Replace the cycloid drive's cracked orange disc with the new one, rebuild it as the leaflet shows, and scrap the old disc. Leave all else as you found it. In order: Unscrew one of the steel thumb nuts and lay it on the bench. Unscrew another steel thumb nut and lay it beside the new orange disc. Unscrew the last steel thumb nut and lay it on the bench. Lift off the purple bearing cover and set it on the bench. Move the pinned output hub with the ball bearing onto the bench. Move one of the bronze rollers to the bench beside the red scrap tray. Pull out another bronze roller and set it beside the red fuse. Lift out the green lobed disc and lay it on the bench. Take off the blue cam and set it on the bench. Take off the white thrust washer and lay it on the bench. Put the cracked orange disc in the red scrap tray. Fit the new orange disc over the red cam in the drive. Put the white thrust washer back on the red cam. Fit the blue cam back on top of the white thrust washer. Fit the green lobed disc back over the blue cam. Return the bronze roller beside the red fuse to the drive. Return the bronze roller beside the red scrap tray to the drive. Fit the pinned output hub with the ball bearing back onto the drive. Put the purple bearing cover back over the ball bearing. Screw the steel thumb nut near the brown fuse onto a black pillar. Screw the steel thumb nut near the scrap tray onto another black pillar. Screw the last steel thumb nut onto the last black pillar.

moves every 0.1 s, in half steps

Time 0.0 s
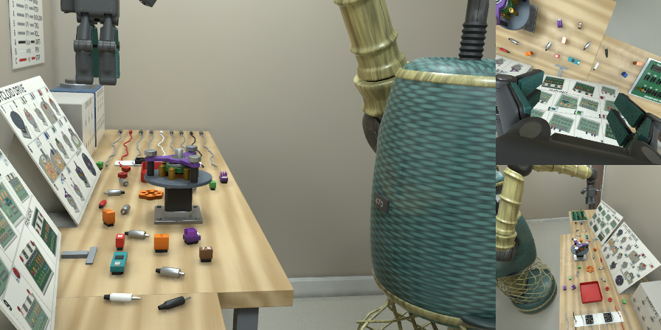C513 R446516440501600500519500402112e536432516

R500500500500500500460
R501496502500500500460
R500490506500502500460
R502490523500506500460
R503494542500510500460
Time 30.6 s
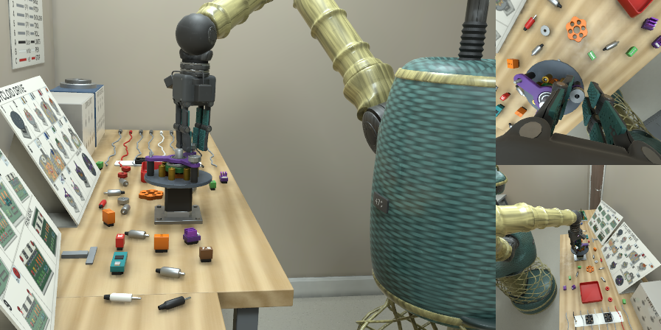C513 R472555530500600500583500556027e532453626

R496500495500500500500
hold
hold
hold
R500500500500500500493
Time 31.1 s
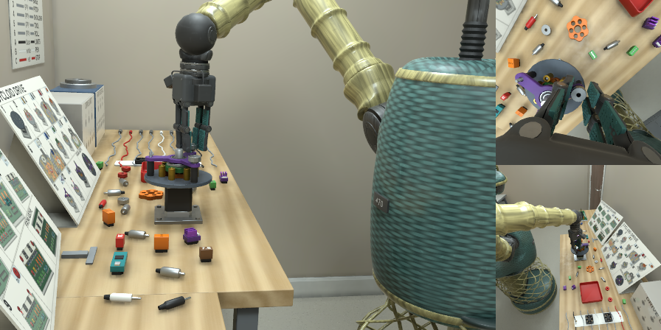C513 R472555530500600500583500556027e531452625

R500500500
hold
hold
R500500500500492500500
R502500499500452500500
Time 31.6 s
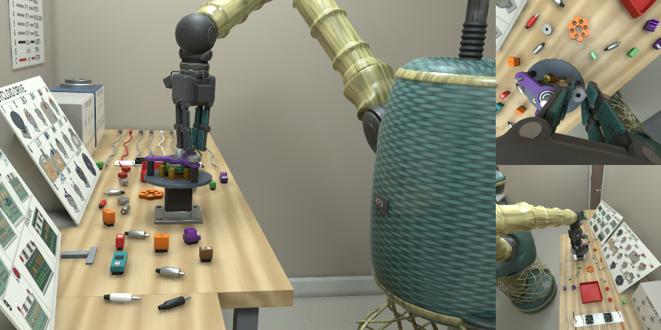C513 R472555530500600500581500558022e531453625

R502500499502408499500
R500500500502390499500e468558540
R499500498502388499500
R500500500500390500500
R500500500500392500500e476550528
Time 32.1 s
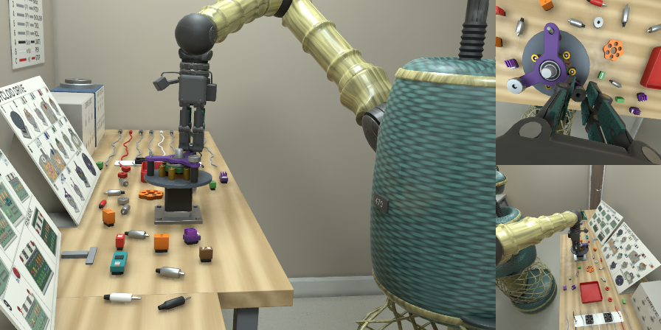C513 R472555530500600500489500599022e524466634

R500496500500426500500
R500492500
R502490499502496499500
hold
R499500498500500500500
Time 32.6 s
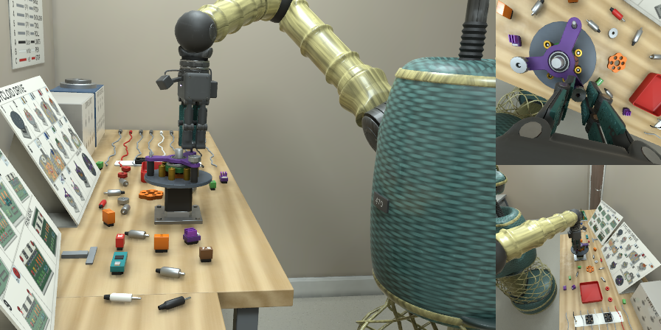C513 R472553530500600500467500594022e522469636

hold
hold
R500492500
R500484500
R498470507500510500500
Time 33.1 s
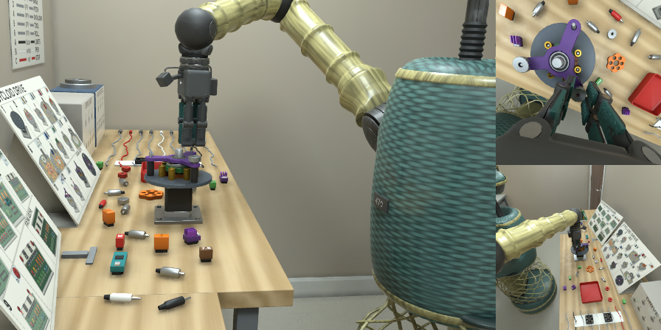C513 R472551530500600500468500595022e523469636

R493458515500524500500
R484468536500550500500e528496517
R474492557500578500500e531502527
R467518570500596500500
R464538575500604500500
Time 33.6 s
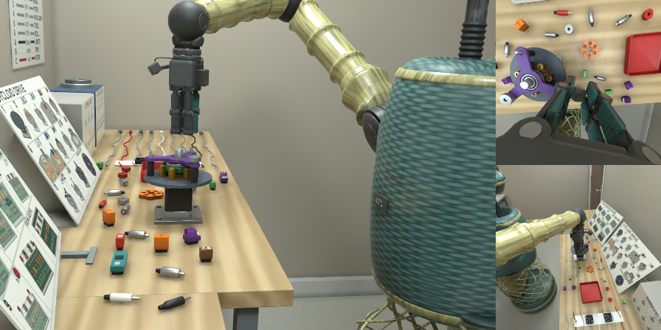C513 R466549543500600500531500595022e530468641

R464560575500606500500e523508521
R464580575500608500500e513512518
R462596576501606502500e505512513
R465602573501602502500e498510507
R473598559501584502500e490510502
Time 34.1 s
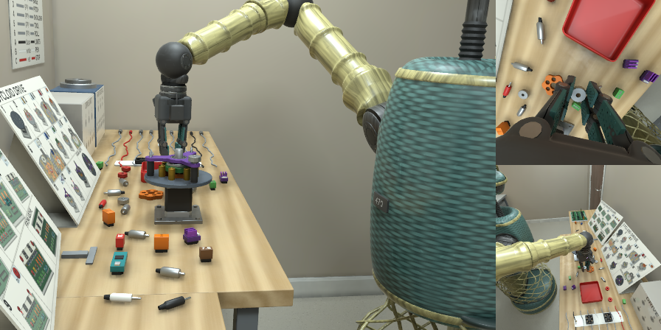C513 R457570562500600499594500535022e533472646

R481588541501558502500e483510496
R489570523501532502500e481510494
R496550508e483508494
R500530500e487504494
R501514497e492504496
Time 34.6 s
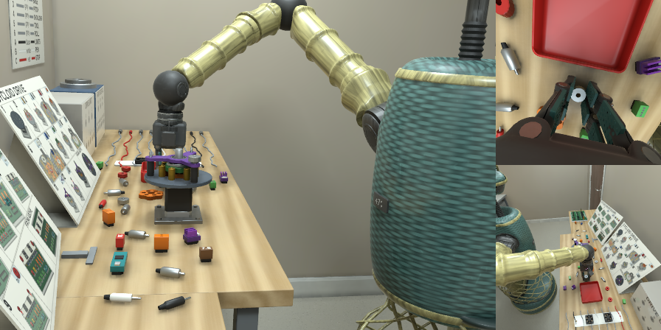C513 R455588568500600500600500507022e529474645

R501506497500500500500e495502498
R502506499e497502499
R500506500e497502499
R499506498e496502500
Re497502499
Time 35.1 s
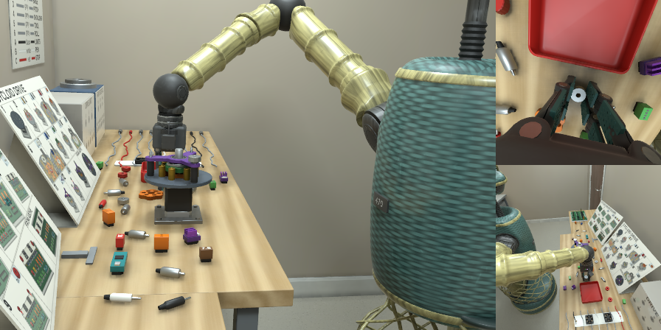C513 R455589568500600500600500507022e528475645

hold
hold
hold
R502500499500500500513
hold
R500494500
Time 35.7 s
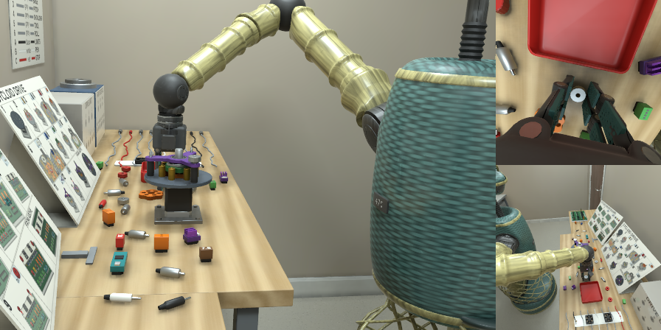C513 R455589568500600500600500507035e528475645

R499486498
R501466497
R502444495500504500500e522482502
R506418483500516500500e528468494
R511404468500530500500e528450477
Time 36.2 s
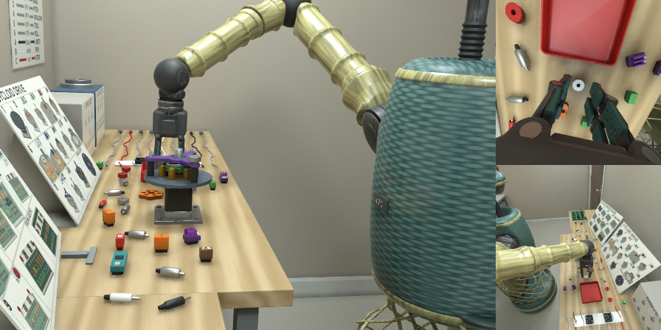C513 R455577566500600499600500502035e533471645

R519396444500550500500e527428453
R527394424500570500500e527410430
R534402408499584498500e528398408
R536414401499592498500e530396393
R536438397499596498500e528400381
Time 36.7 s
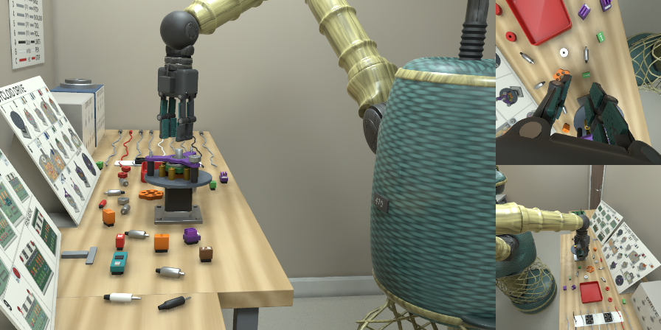C513 R461553549500600500585500448035e541446624

R536462397497596499500e526410371
R535482395497596499500e527418362
R534494397498596501500e528430357
R533500400498594501500
R532502404497590499500
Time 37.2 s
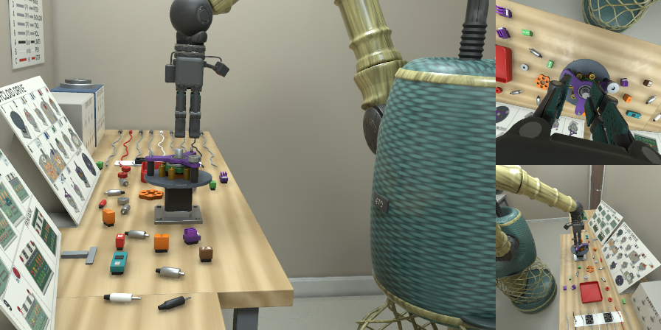C513 R471545519500600501503501400035e549425586

R528504421497576499500
R521504441498558501500
R512512463498536501500
R507520480497518499500e493500475
R502522493e486504497
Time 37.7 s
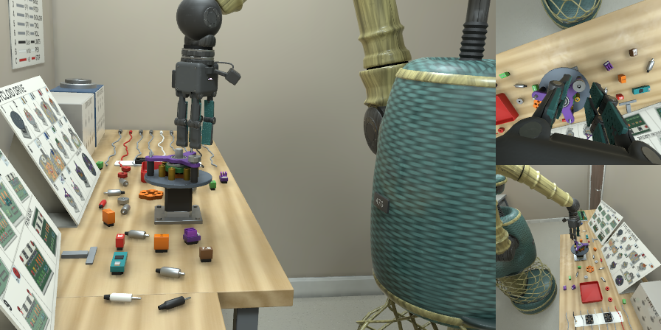C513 R476547505500600501458501409035e554419563

R500516500e489502500
R502508499e496500500
Re498500501
hold
hold
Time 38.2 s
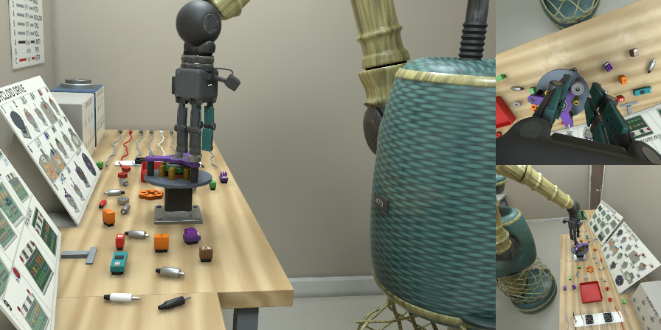C513 R476550504500600500457500410035e553420563

hold
R500500500
hold
hold
R500500500500502500500
R500502500
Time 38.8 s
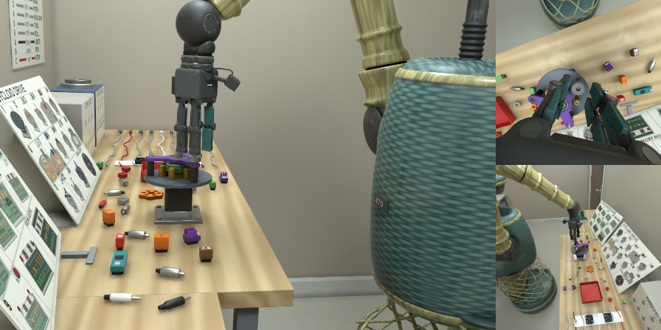C513 R476550504500600500456500410035e553420563

R500506500
R500510500
R500514500
R500516500
R500514500
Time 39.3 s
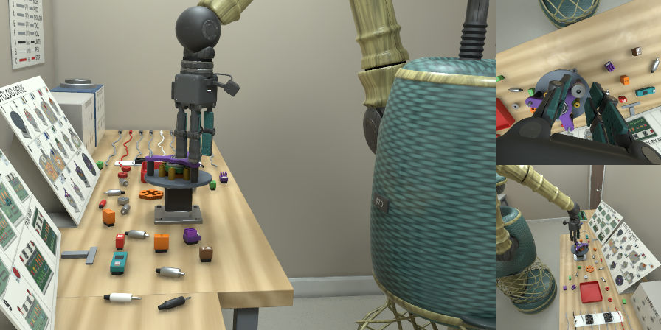C513 R476553505501600500456500410035e551420561

R500512500
R502508499
hold
hold
R500500500
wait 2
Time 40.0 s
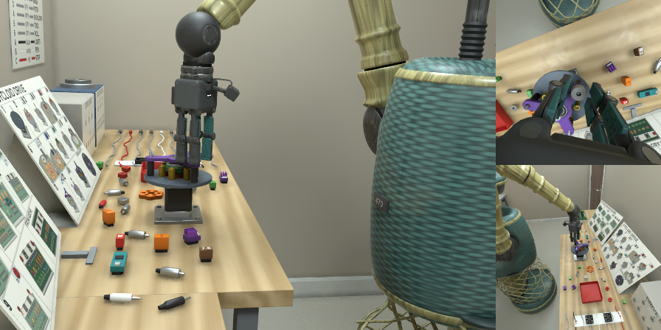C513 R476555505500600500456500410035e550420561

R500500500500500500479
hold
hold
hold
R502498499500492500500
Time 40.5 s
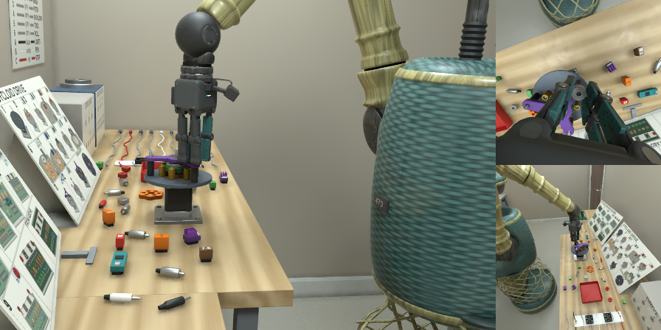C513 R476555505500600500456500410022e550420561

R502498499500452500500e476512545
R500498500500410500500e453526586
R500498500500388500500
R500498500500382500490e435546606
R500498500500382500500
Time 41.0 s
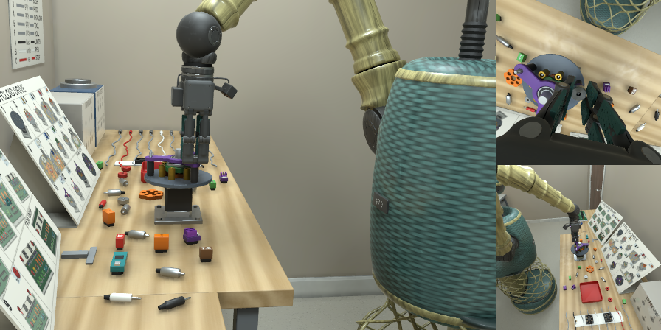C513 R476555504500600500533501405022e539427580

R500498500500384500500e433560596
R498498501502386499500
R498498501502392499500
R498498501500434500500
R498498501500476500500e484520521
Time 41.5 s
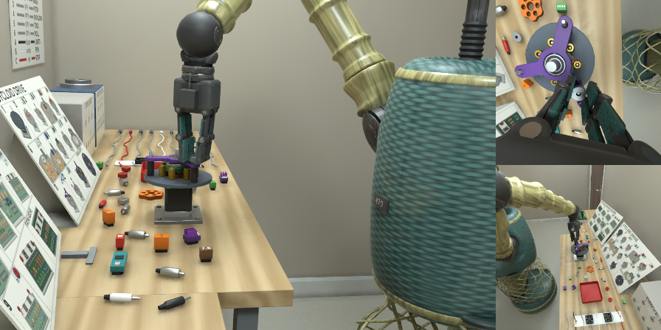C513 R476555504500600500596500471022e525441599

hold
hold
R498498501500502500510
R500498500500502500505
R502498499
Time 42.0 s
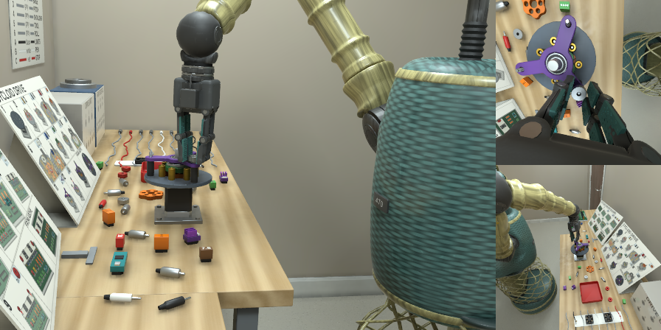C513 R476555504500600500596500472031e524442600

R506500493
R501500470
R492500452
R485500461
R486500490
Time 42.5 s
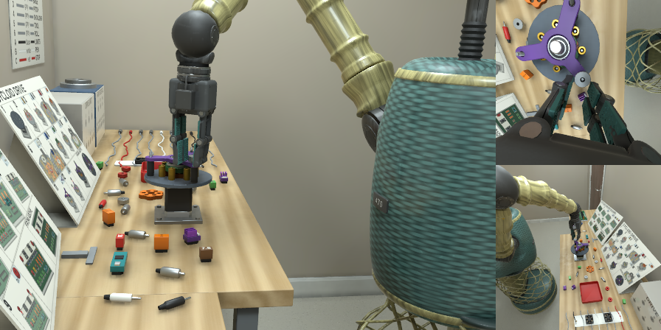C513 R475555497500600500596500472027e522441593

R496500529
R508500555
R510500567
R511500564e527512560
R515500539
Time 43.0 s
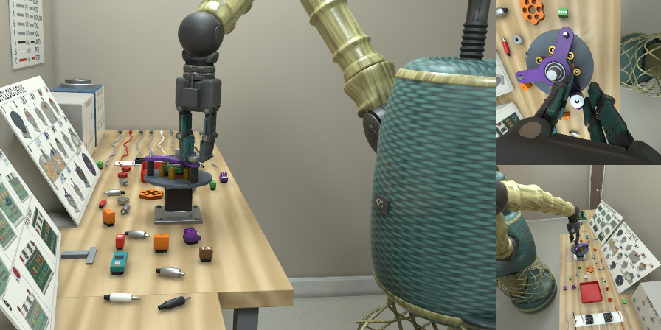C513 R477555508500600499596499472029e527443605

R514500508
R506500470
R492500443
R487500432
R487498437
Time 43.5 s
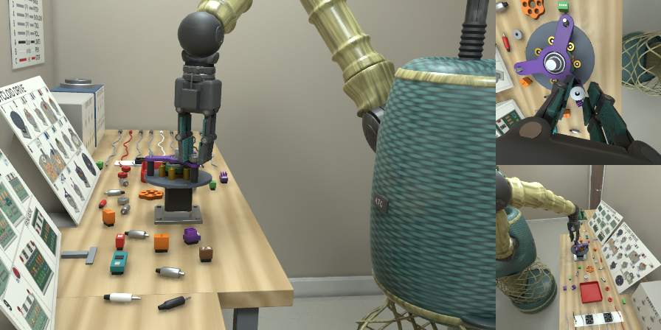C513 R477555504499600500596501472028e525440597

R486498463e474506471
R486498492e484512502
R493500528e503510531
R507500553
R512500566
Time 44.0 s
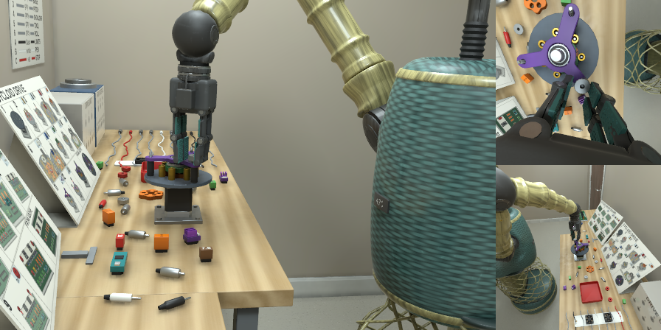C513 R476555503500600500596500472028e523442598

R511500564
R515502539
R514500508
R504500471
R492498445
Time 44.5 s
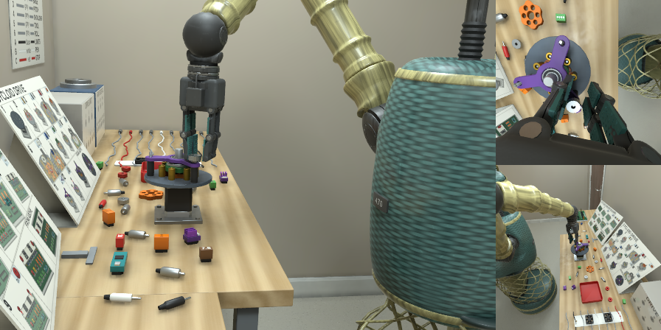C513 R478555509500600500596500471028e528441604

R489500431e466494442
R489500436
R486500463
R486498492
R495498527
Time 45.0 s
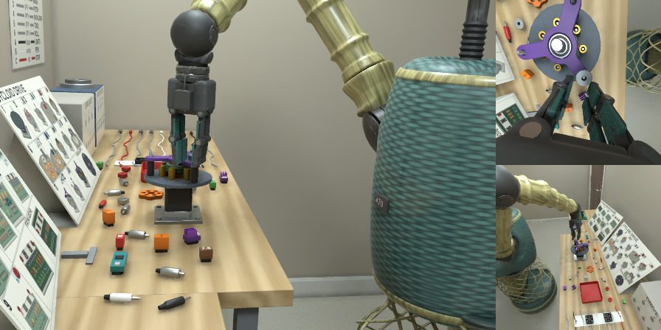C513 R474555498500600501596501472027e521441593

R507500553
R512500566
R511500564
R515500539e519508540
R514500508e508500510
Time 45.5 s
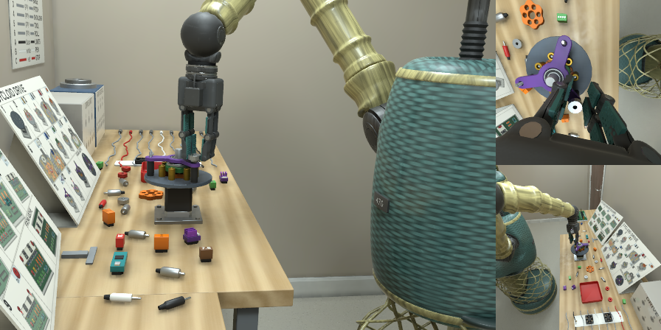C513 R478555510500600499596500472028e528443607

R504500471
R492498445
R489500431
R486498435
R485498461
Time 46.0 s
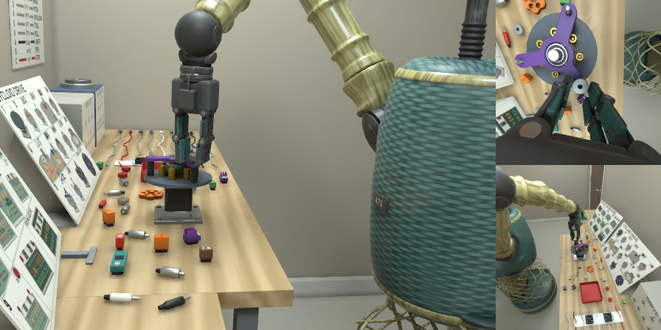C513 R475555499499600501596501472028e523440594

R485498493
R496500529e502512533
R508500548
R505500541
hold
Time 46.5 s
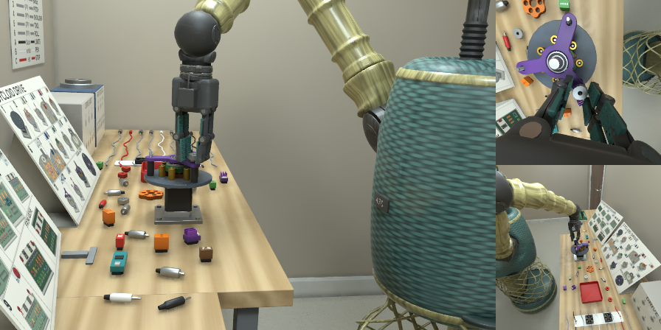C513 R476555504500600500596500472028e524442600

hold
hold
hold
R502500527
R510500550
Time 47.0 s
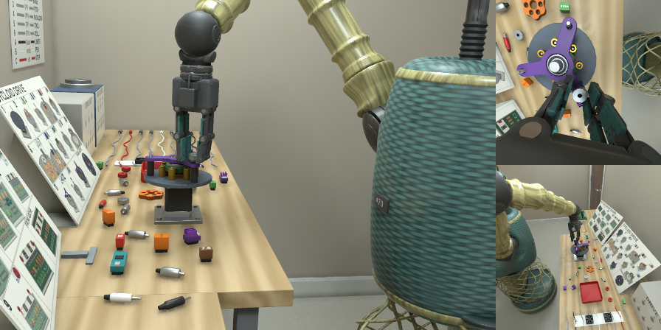C513 R476555506500600500596499472029e525442602

R515500541
R514500510
R505500468
R493498447e476494453
R490500461e477500468
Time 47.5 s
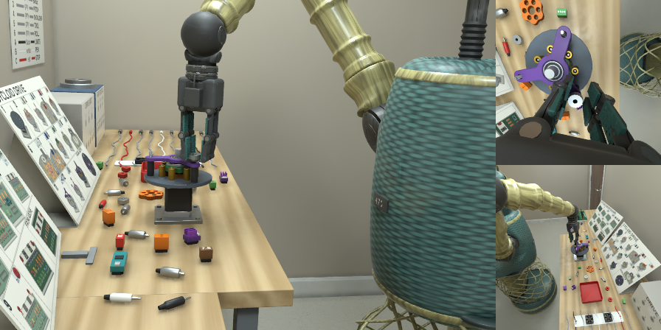C513 R478555507499600500596501471028e526441601

R493500488
R496498501
hold
hold
hold
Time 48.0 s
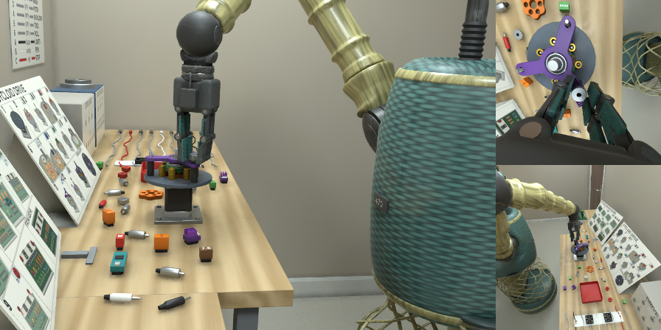C513 R476555504500600500596500472027e525441600

R500500500500500500493
R500500500
hold
hold
R500500500500492500500
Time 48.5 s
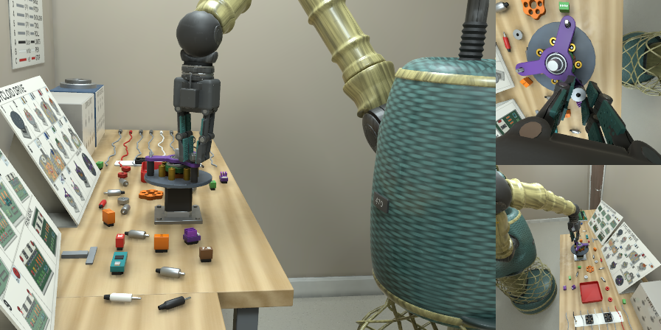C513 R476555504500600500596500472022e525441600

R500500500500450500497
R500500500502408499500
R500500500502390499500e452562548
R499500498500386500500
R500500500500386500500
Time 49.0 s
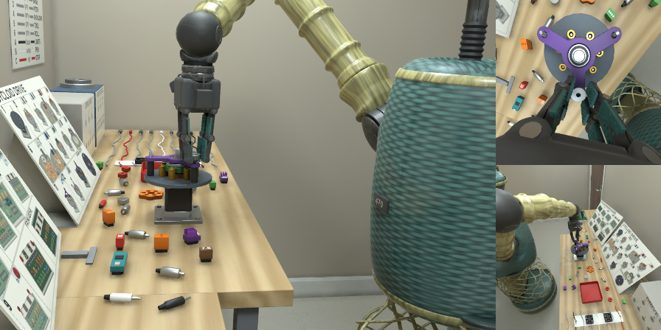C513 R477555504500600500592500539022e515454610

R499498498500394500500e463554531
R499496498503432501500
R498492501500476500500
R499492498500496500500
hold
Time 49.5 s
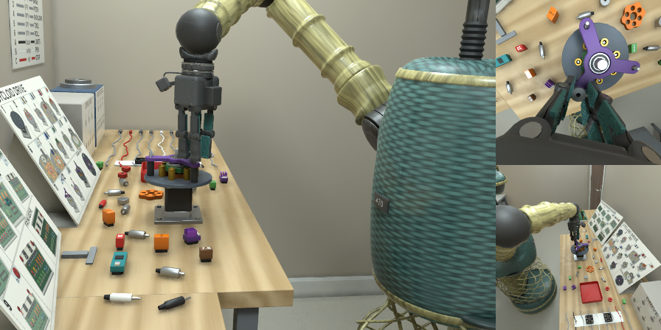C513 R476554504500600500551500586022e511461614

hold
R499490498
R501482497
R503476490500502500500
R505476479500506500500
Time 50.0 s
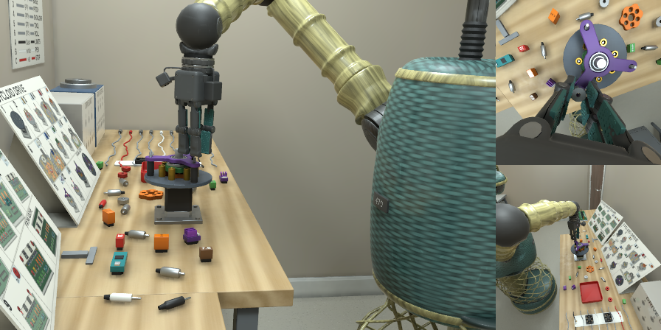C513 R477551504500600500552500586022e512459614

R512486457500512500500e494480462
R518496435500516500500e488474438
R523502414500520500500e485466416
R525508403500524500500e486462401
R528522398498526501500e485466390
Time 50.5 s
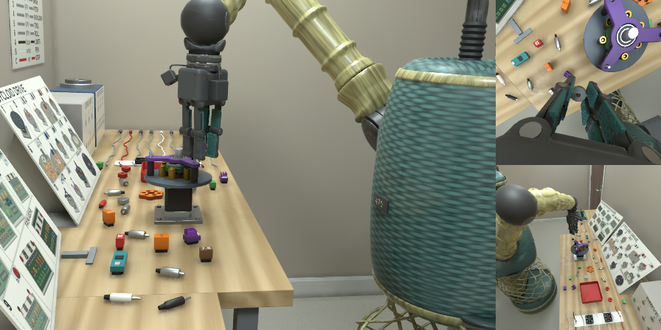C513 R481550485500600501565499576022e509451595

R529538395498526501500e482474385
R528558393498526501500e478484374
R527576396498526501500e476494368
R525590403498526501500
R525596412497524499500
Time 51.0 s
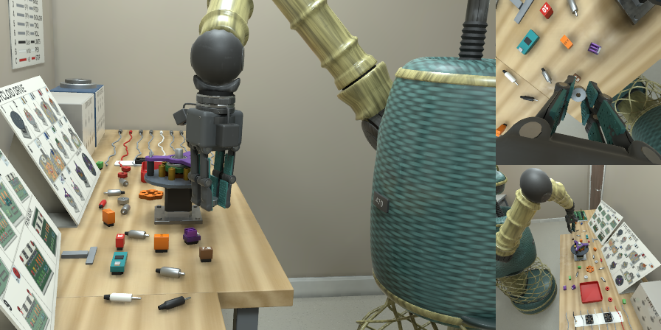C513 R488567458500600501582500557022e503447560

R518592429497518499500
R512582453498512501500
R506562476e485522450
R503546490498502501500
R499526498
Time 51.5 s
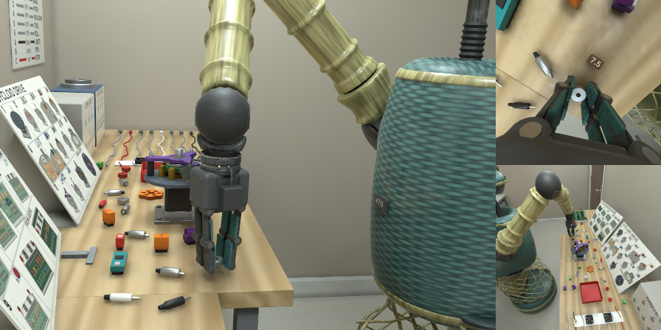C513 R491585446500600501587500549022e499453539

R500512500
R502506499
R501506502
R500506500
R500506500
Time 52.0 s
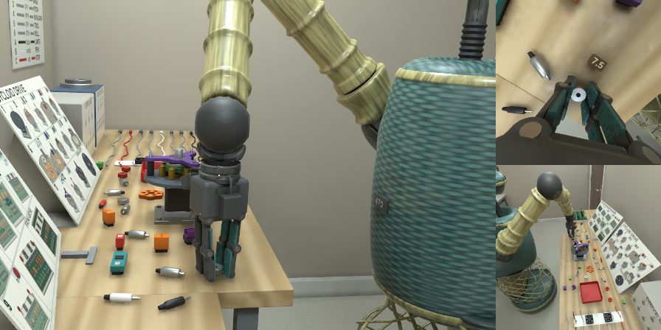C513 R492589446500600500587500549022e498453538

R500504500
hold
hold
R500502500500500500513
R500498500
R500494500
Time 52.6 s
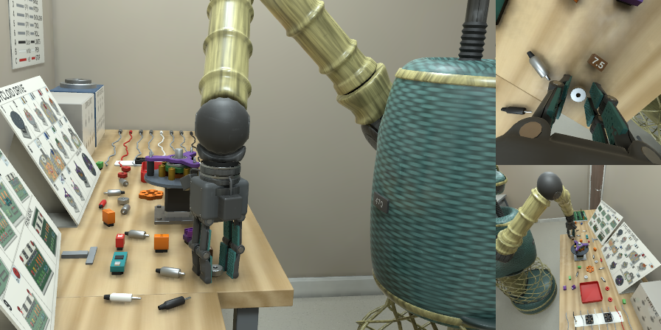C513 R492589446500600500587500549035e498454538

R500486500
R500470500
R500456500
R502462499
R500476500
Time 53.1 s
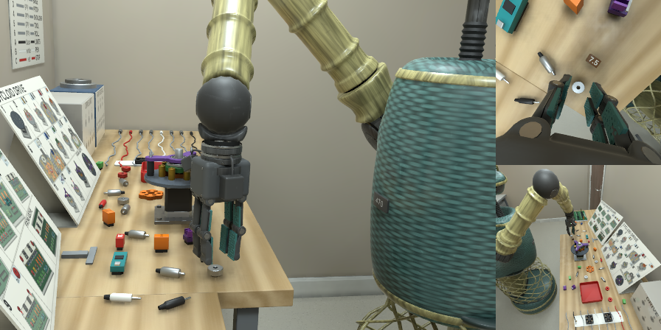C513 R492581446500600500587500549035e501450542

hold
R500498500
hold
hold
R499494503500502500540
R495484510500502500540
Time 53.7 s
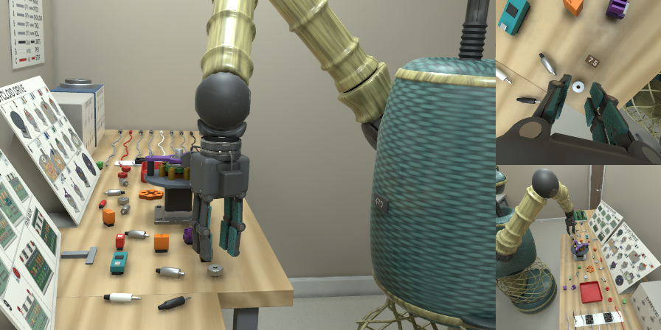C513 R491579447500600500588500548042e501450542

R488462530500504500540e505490547
R478438551500508500540
R468416574500510500532
R461400589500512500500
R458404599500514500500e538482625
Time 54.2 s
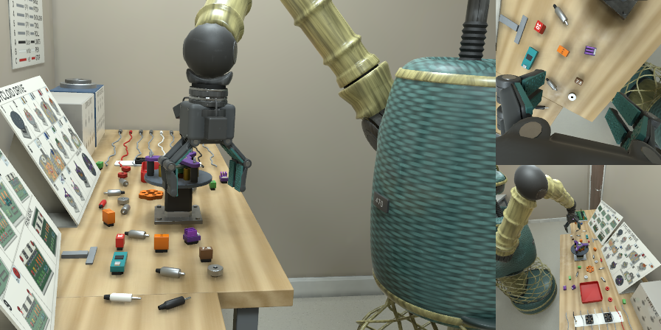C513 R483559464500600499591501541108e507444564

R456420604502516499500e535492617
R456450604502516499500e530500602
R455472602502516499500e526506591
R455488602502514499500e523512583
R453498603502514499500e521518580
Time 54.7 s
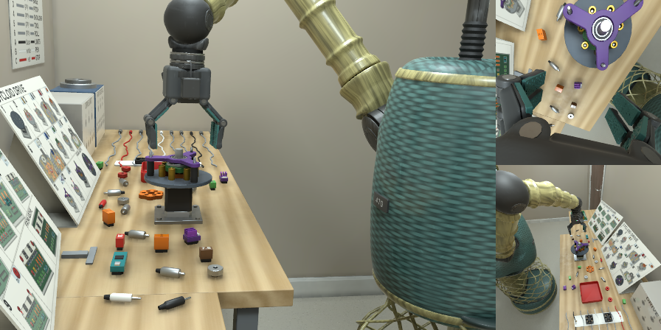C513 R472549492500600499596500527108e515445593

R455500602503516501500e520518576
R457500597503514501500e520518570
R464500580503512501500e519516555
R474506561503510501500
R484516536
